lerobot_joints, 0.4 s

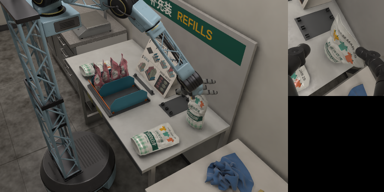R joints 69 79 8 62 38 58 -61, 552 -635 311, 52 41 -75, 78 -58 22, 88, tips 0 -62 176, 30 124 157, 0 49 178, -30 124 157. Torso joints 988. Camera -361 -1431 1301, 44 61 -66, 81 -59 0
{"j1.pos": 69.2, "j2.pos": 78.5, "j3.pos": 7.9, "j4.pos": 62.1, "j5.pos": 38.3, "j6.pos": 58.3, "j7.pos": -60.8, "grip.pos": 58, "thumb_x.pos": 0.0, "thumb_y.pos": -62.2, "thumb_z.pos": 176.1, "index_x.pos": 30.3, "index_y.pos": 124.4, "index_z.pos": 156.9, "middle_x.pos": 0.0, "middle_y.pos": 49.0, "middle_z.pos": 178.2, "ring_x.pos": -30.3, "ring_y.pos": 124.1, "ring_z.pos": 157.3, "t1.pos": 987.6}

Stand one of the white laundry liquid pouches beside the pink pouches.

{"j1.pos": 55.3, "j2.pos": 74.5, "j3.pos": -1.9, "j4.pos": 60.5, "j5.pos": 24.6, "j6.pos": 54.2, "j7.pos": -59.5, "grip.pos": 41, "thumb_x.pos": 0.0, "thumb_y.pos": -48.3, "thumb_z.pos": 176.1, "index_x.pos": 30.3, "index_y.pos": 124.6, "index_z.pos": 156.8, "middle_x.pos": 0.0, "middle_y.pos": 37.4, "middle_z.pos": 178.3, "ring_x.pos": -30.3, "ring_y.pos": 124.3, "ring_z.pos": 157.2, "t1.pos": 987.6}
